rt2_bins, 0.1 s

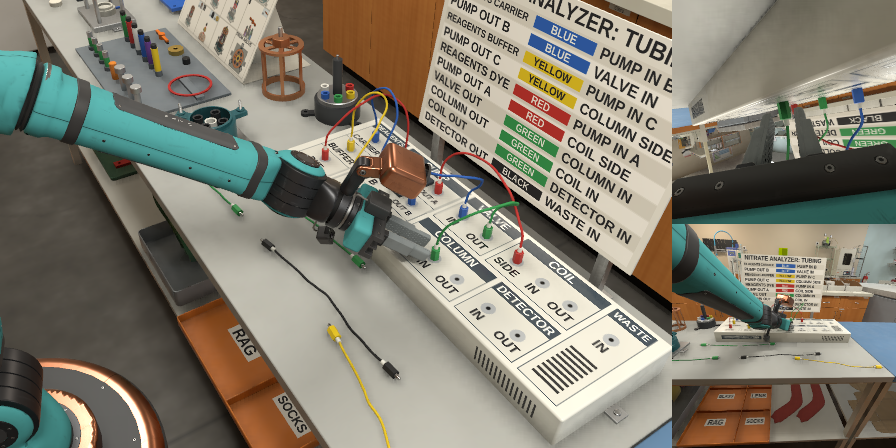R 680 -352 85, 61 -66 -44, 73 68 0, 25. Camera 105 -848 769, 48 59 -65, 78 -63 0

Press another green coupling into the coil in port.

0 121 135 133 134 132 130 198
